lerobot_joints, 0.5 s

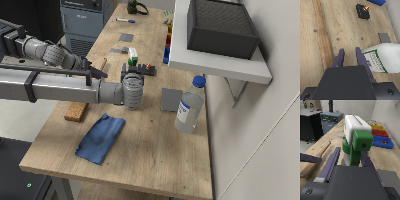R joints -7 164 164 76 -93 -91, 734 142 186, -17 95 -25, 98 17 0, 48. L joints -17 20 20 -45 -69 117, 599 170 88, 54 52 -66, 82 -15 55, 28. Torso joints 656. Camera 837 -596 714, -1 73 -68, 99 12 12
{"right_j1.pos": -6.7, "right_j2.pos": 164.1, "right_j3.pos": 164.1, "right_j4.pos": 75.7, "right_j5.pos": -93.2, "right_j6.pos": -90.8, "right_grip.pos": 60, "left_j1.pos": -16.6, "left_j2.pos": 19.6, "left_j3.pos": 19.6, "left_j4.pos": -44.8, "left_j5.pos": -68.6, "left_j6.pos": 116.6, "left_grip.pos": 35, "t1.pos": 655.7}

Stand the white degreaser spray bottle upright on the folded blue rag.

{"right_j1.pos": -6.7, "right_j2.pos": 163.9, "right_j3.pos": 163.9, "right_j4.pos": 75.7, "right_j5.pos": -93.2, "right_j6.pos": -90.8, "right_grip.pos": 0, "left_j1.pos": -16.6, "left_j2.pos": 19.6, "left_j3.pos": 19.6, "left_j4.pos": -44.8, "left_j5.pos": -68.6, "left_j6.pos": 116.6, "left_grip.pos": 35, "t1.pos": 655.7}
